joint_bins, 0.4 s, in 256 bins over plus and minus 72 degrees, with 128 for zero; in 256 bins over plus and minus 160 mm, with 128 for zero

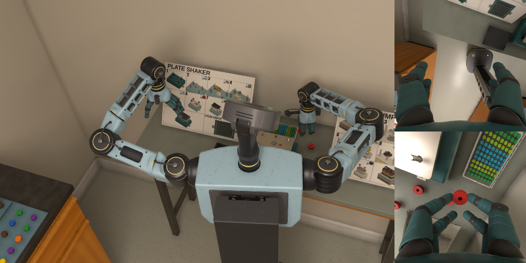R joints 86 40 -100 85 -91 77 -142, 526 -195 82, -1 1 -100, 99 13 0, 21, tips 19 -19 131, 19 19 131, -19 13 129, -19 -14 129. L joints 110 77 -79 113 -73 116 -50, 379 347 345, 0 0 -100, 0 -100 0, 112, tips 19 66 131, 19 -66 131, -19 -66 131, -19 66 131. Torso joints 780. Base. Camera -830 -96 1638, 64 17 -75, 12 -98 -12

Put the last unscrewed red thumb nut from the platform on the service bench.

119 123 127 112 126 119 138 15 128 128 128 128 128 128 128 128 128 128 128 128 128 128 128 128 128 128 128 255 128 128 128 128 128 128 128 128 128 128 128 128 128 128 128 128
